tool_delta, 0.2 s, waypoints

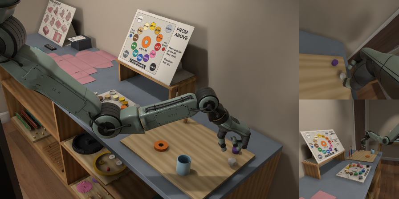R 325 740 894, 2 100 1, 100 -2 7, 22, tips 19 28 148, 20 85 150, 8 53 89, -13 48 79. Base. Camera 831, 1 51 86, 100 -2 0

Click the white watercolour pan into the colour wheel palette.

R494510511498500502500t500499501i500500500m500500500r500500500
